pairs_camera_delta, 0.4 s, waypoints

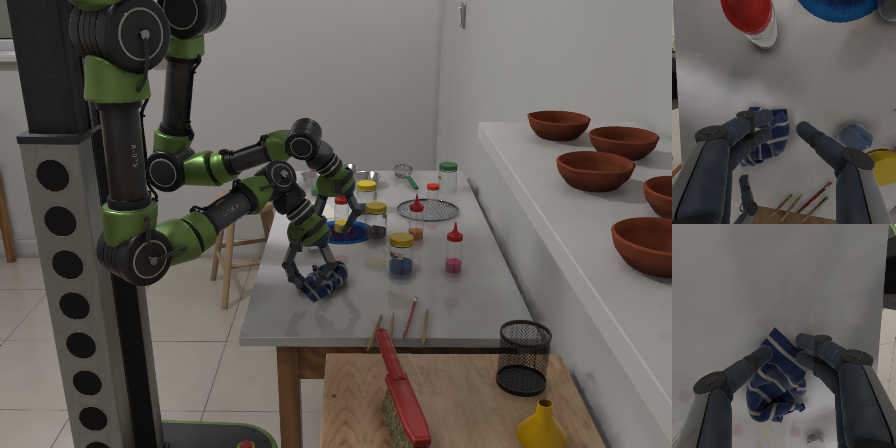R -57 122 1533, 1 93 38, -98 -6 18, 25, tips 0 -22 145, 12 21 147, -12 20 147. L 0 13 1668, 1 93 36, 98 -8 17, 25, tips 0 22 146, 12 -21 147, -12 -20 146. Base. Camera 728, -1 -93 -37

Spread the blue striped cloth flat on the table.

R: position x=+17 y=+5 z=+17 rotation rx=-0.1 ry=+15.0 rz=+6.0 grip=-1 thumb thumb_x=+0 thumb_y=+1 thumb_z=+0 index index_x=+0 index_y=-2 index_z=+0 middle middle_x=+0 middle_y=+0 middle_z=+0 | L: grip=+1 thumb thumb_x=+0 thumb_y=+0 thumb_z=+0 index index_x=+0 index_y=+0 index_z=+0 middle middle_x=+0 middle_y=-1 middle_z=+0 | base forward=+0 left=+0 turn_left=+0.0
